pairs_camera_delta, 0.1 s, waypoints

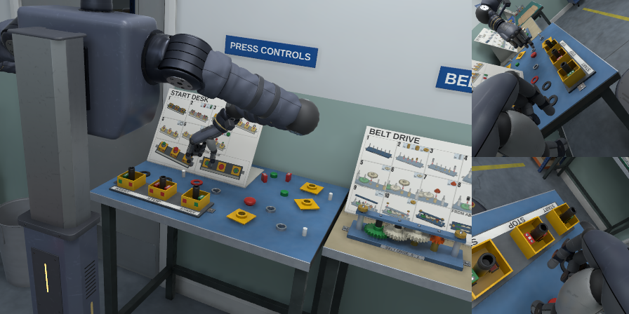R -117 21 1462, -8 92 38, -100 -8 -2, 29, tips 15 16 124, 15 77 125, 6 43 74, -10 40 66, -21 39 60. L -567 -130 1598, 14 96 25, -85 -1 53, 19, tips 15 -23 125, 15 -70 125, 6 -43 74, -10 -41 66, -22 -39 59. Camera 700, 8 -92 -38

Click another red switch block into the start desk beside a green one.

R: position x=+37 y=+6 z=-6 rotation rx=-0.7 ry=+7.8 rz=+3.2 grip=-1 thumb thumb_x=+0 thumb_y=+0 thumb_z=+0 index index_x=+0 index_y=+0 index_z=+0 middle middle_x=-1 middle_y=+0 middle_z=-1 ring ring_x=+0 ring_y=+0 ring_z=-1 little little_x=+0 little_y=+0 little_z=+0 | L: position x=+0 y=+0 z=+0 rotation rx=-0.1 ry=+0.0 rz=+0.1 grip=+1 thumb thumb_x=+0 thumb_y=+0 thumb_z=+0 index index_x=+0 index_y=+1 index_z=+0 middle middle_x=+0 middle_y=+0 middle_z=-1 ring ring_x=+0 ring_y=+0 ring_z=-1 little little_x=+0 little_y=+0 little_z=-1
